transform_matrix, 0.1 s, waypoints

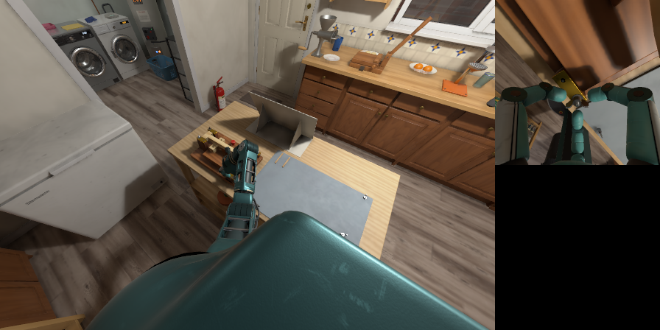R 396 -374 69, 1 0 -100, -89 -45 0, 36, tips 0 -27 136, 22 13 136, -22 13 136. Base. Head -53 54. Camera 74 -59 791, 35 -47 -81, -80 -60 0
matrix: 0.450 -0.893 0.005 0.396 -0.893 -0.450 -0.001 -0.374 0.003 -0.004 -1.000 0.069; gripper: 0.036; thumb: 0.000 -0.027 0.136; index: 0.022 0.013 0.136; middle: -0.022 0.013 0.136
base: 0.000 0.000 0.000
head: -0.925 0.942

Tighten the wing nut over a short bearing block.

matrix: 0.442 -0.897 0.006 0.396 -0.897 -0.442 -0.001 -0.374 0.004 -0.005 -1.000 0.070; gripper: 0.038
head: -0.909 0.940
